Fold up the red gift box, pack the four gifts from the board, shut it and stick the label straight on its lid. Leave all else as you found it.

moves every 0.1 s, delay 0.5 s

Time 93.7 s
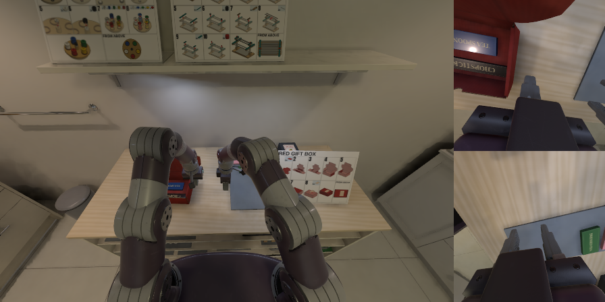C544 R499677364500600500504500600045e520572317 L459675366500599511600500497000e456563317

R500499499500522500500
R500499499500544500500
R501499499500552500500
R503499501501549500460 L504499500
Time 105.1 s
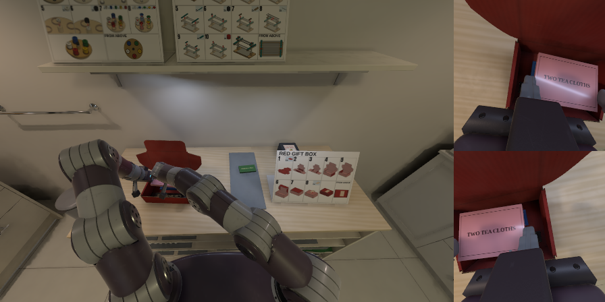C544 R437674369504591542600498495000e486597304 L398673371501590543600501495000e421567309

R496531500 L504534496
R497521499 L505524496
R497514499 L505517496
R497510499 L506513496500500499500
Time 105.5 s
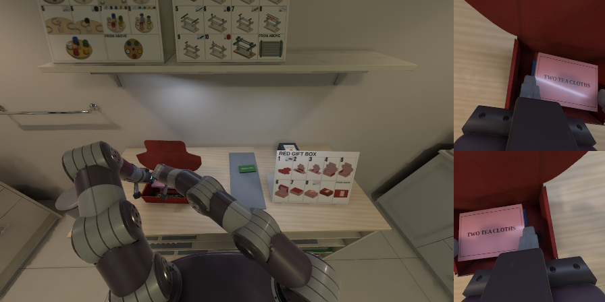C544 R437680369504591542600498495000e485599305 L398679371501591543600501495000e420569310

R498510499 L505512497
R502506499 L500507498
R507499499 L496499497
R508479499 L495479497
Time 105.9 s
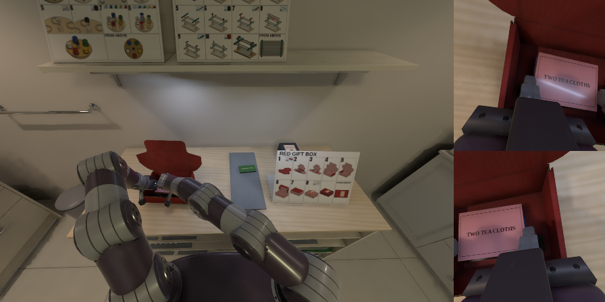C544 R437692369503591542600498496000e485609305 L398692371501591542600501496000e418581313

R505460498 L498461497
R503453498 L500452498
R503456497 L501456498498500500500
R507467492 L501468497492500502500
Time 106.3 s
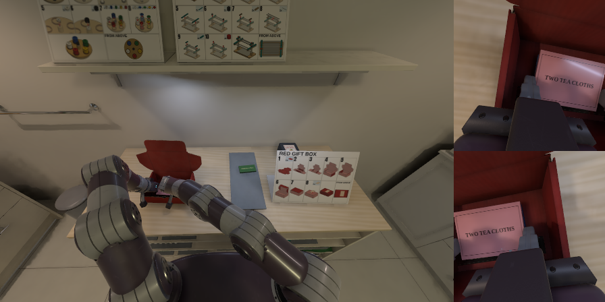C544 R437696369502590543600499496000e485612305 L397696370502591542600500496000e417585313

R510479487 L501480495486499505500
R512485485 L501485494483499507500
R514487486499499499500 L502486493483499507500
R523493493497493499500 L508490494488498505500
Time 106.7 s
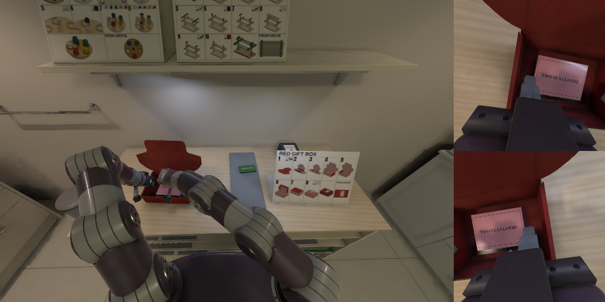C544 R439682369501590543600500496000e487598305 L396682370502590543600500496000e418574310

R532500501495486498500 L515496495495499502500
R536504505494484499500 L519500496498500500500
R535505507494483499500 L520501497
R534504509495483500500 L520501497499500499500
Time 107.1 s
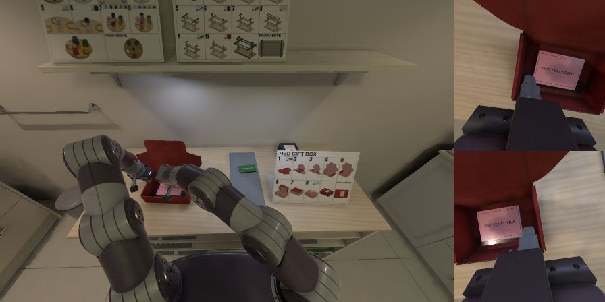C544 R443671364501590543600500497000e490586302 L396671368495597524600506496000e422566311

R533503511496483501500 L520500496499500499500
R532503514497483501500 L520500496499500499500
R531503517499484501500 L521500496499500499500
R531502520501485498500 L520500496499500499500
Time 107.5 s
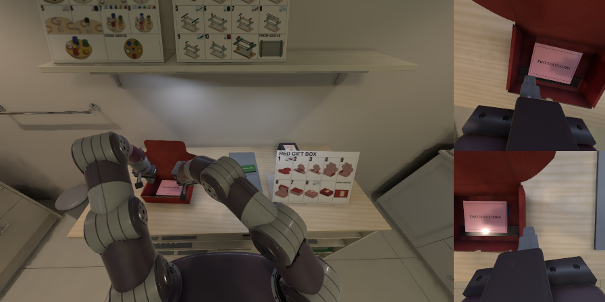C544 R456672364495593536599499517000e498577303 L402670367492598516600508497000e427564312

R531502522503486495500 L520501496498500499500
R530502523504486494500 L519500497
R530502523504486493500 L520500497499500499500
R530502524504486493500 L520500496499500498500
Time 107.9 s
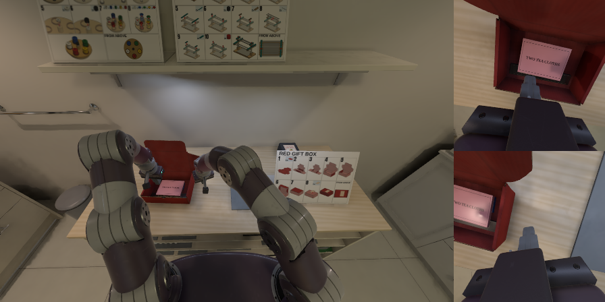C544 R468674369486595529592502538000e508574309 L409670366493599515600507497000e431563313

R530502524505486493500 L520500496
R529501524505487493500 L520500497499500499500
R529501524504487493500 L520500497499500499500
R529502524504486493500 L520501497499501499500
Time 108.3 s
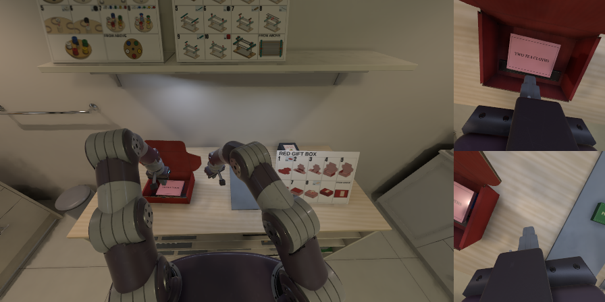C544 R482675380485595529580494560000e515575315 L418671364494599512600506497000e435562313

R529502525504486493500 L520500496499501499500
R529501524504486493500 L520500496499500499500
R529502523503486492500 L520500496499500499500
R529504523503486492500 L521500497498500499500
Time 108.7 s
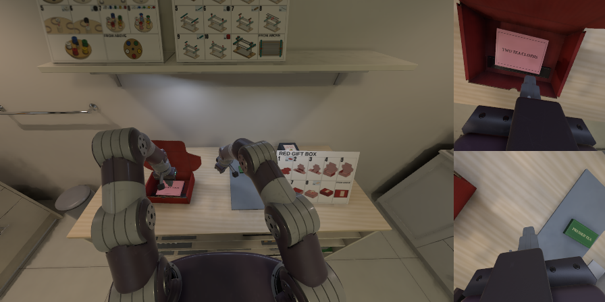C544 R494676391489594532565483574000e521578321 L427672363496599511600504497000e439561313

R529506523503485492500 L520500497
R528509523503485492500 L520501497499500498500
R527512522503485492500 L520501496499500498500
R527514521503485492500 L519501496
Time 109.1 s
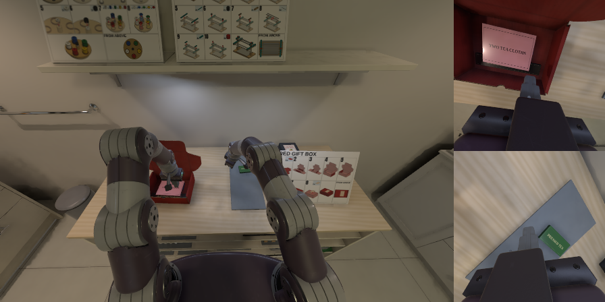C544 R507678401491594534545474585000e527583326 L435672362497600509600503496000e443560313

R526516520503484492500 L519500496499500499500
R525518520503484492500 L519500496
R523517519503485492500 L518500497499500499500
R514510511502491495500 L511500498
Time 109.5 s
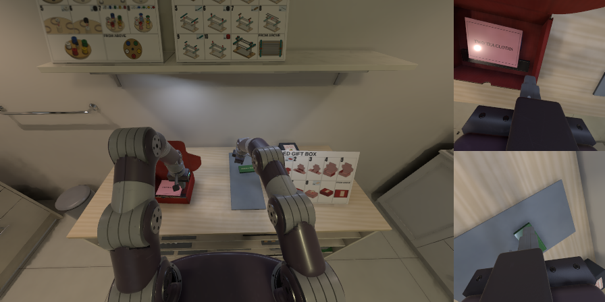C544 R519681412495594535521467592000e533591331 L444673361499600507600502496000e448560313

R504503503
L500499498
hold
hold
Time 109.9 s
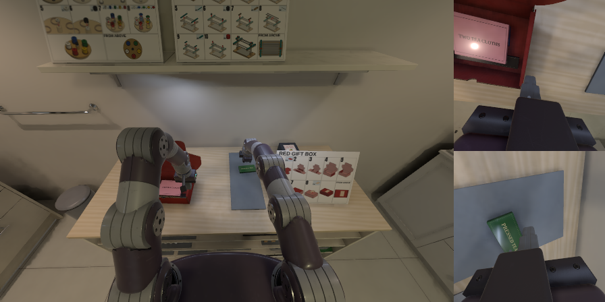C544 R530689421497593537495463593000e538605336 L452673359499600506600501496000e452560313

hold
L501500501
R501500499 L501500501
hold
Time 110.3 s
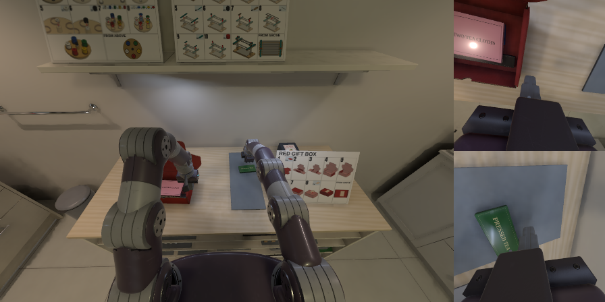C544 R533691423498593538489462592000e540612337 L454673359500600505600500496000e453560314

hold
hold
hold
R500505499
R500511499500501501500
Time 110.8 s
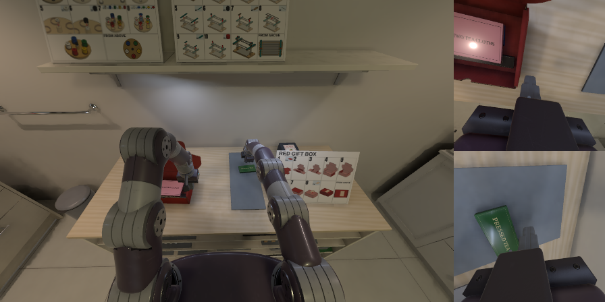C544 R533691423498593538489462592000e540612337 L454674359500600505600500496000e453561314

R500515499
R501514496
R502509483499500500500
R503502470497500499500
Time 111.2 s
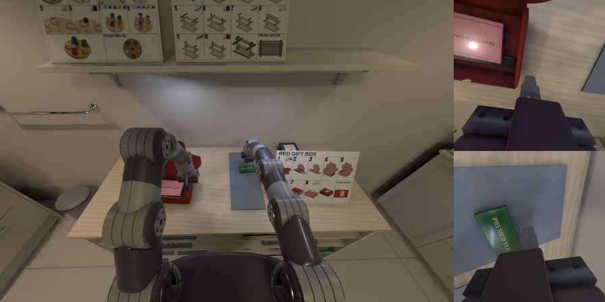C544 R533691423498593538489462592000e540612337 L454674359500600505600500496000e453561314

R503499463495500499500
R503499461495500500500
R504499462495500500500
R504498466495500499500
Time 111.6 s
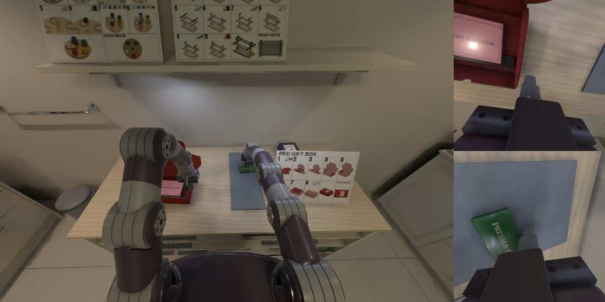C544 R533698422497593537490463592000e540618336 L454674359500600505600500496000e453561314

R503489479496500499500
R501481491496500500540
R499483489491500500540
R497490480485500499540
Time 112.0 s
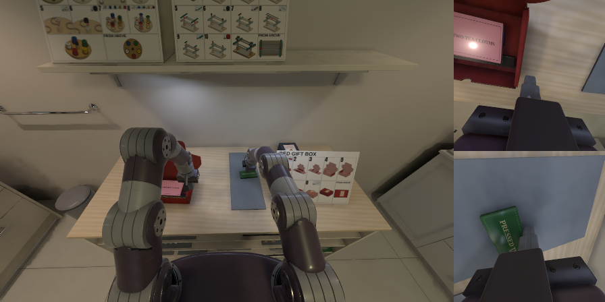C544 R534698407498595532490468594000e540602334 L454674359500600505600500496000e453561314

R496493475482500498540
R496494475482500498500
R498496484488500499500
R499497494
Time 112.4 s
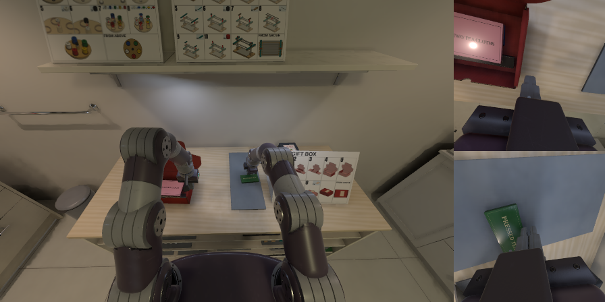C544 R535693399498597526490474596021e541593331 L454674360500600505600500496000e453561314

R500499498
hold
R500501499
R499511502
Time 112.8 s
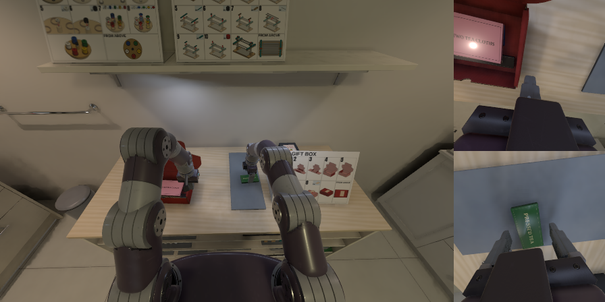C544 R534691390501600503489498599077e539592332 L454674360500600505600500496000e453561314

R498522504500499500495
R499521502
R500513500
R500506499
R500501499
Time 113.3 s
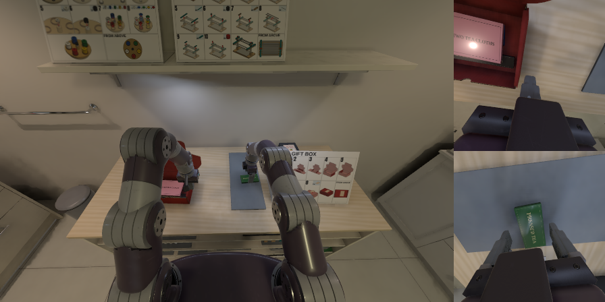C544 R534691389501600501489500599077e539593332 L454674359500600505600500496000e453561314

hold
R500499499500500500473
hold
hold
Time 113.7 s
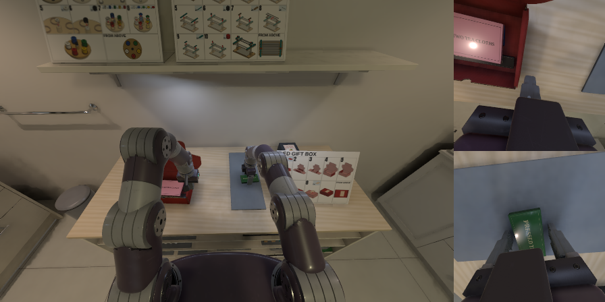C544 R533699390501600500488500599072e539600334 L454674359500600505600500496000e453561314

hold
R500497499
R500484499
R500472499
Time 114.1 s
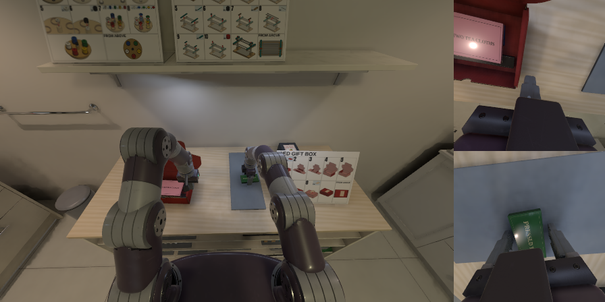C544 R533699390501600500488500599070e539601334 L454674360500600505600500496000e453561314

R501478499
hold
hold
R500499499
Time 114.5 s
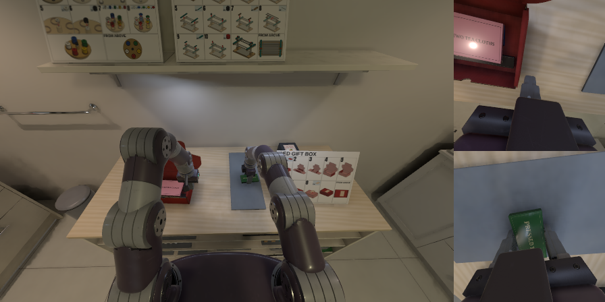C544 R533698390501600500488500599054e539601334 L454674359500600505600500496000e453561314

R498496498
R489483493
R479471488
R472468484500501500500
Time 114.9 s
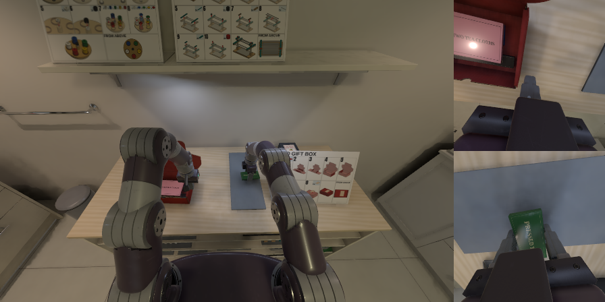C544 R533692391501600500488500599054e539595333 L454674360500600505600500496000e453561314

R468471481500502500500
R464479478499503500500
R462486476499505501500
R461490476499506501500
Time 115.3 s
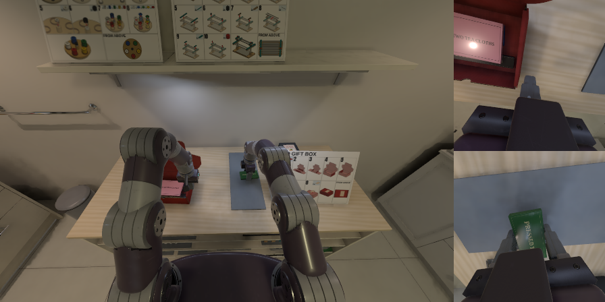C544 R530687389501600501489499599054e538592332 L454674359500600505600500496000e453561314

R461492475499506500500
R461493474500506500500
R464493477500505500500
R478495485500503501500
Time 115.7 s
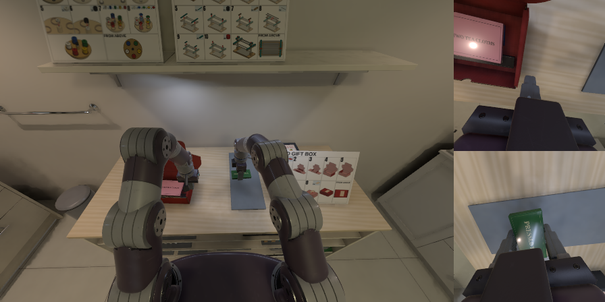C544 R516677381501600501492500600054e531581326 L454674360500600505600500496000e453561314

R493498494
hold
hold
hold
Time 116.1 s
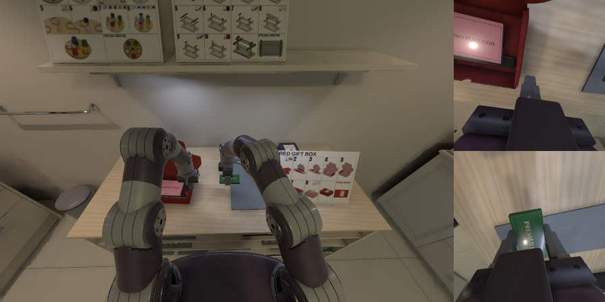C544 R501674372501600501501499600054e522576319 L454674360500600505600500496000e453561314

hold
B500503500
B500510500
R499499499 B499521500
